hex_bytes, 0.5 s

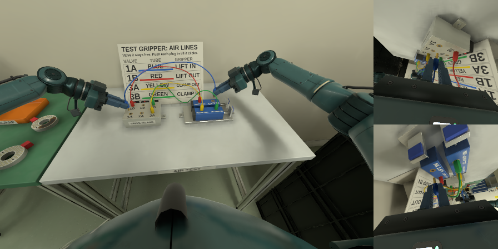R 133 330 536, -75 65 12, -16 0 -99, 13. L -247 329 440, 72 63 29, -37 0 93, 13. Base. Head -4 45. Camera 434, 0 71 70, 100 0 0

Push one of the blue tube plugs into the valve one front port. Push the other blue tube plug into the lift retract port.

8B28038A6800800800FFF8AB80B8A0800800800FFF800800800800800
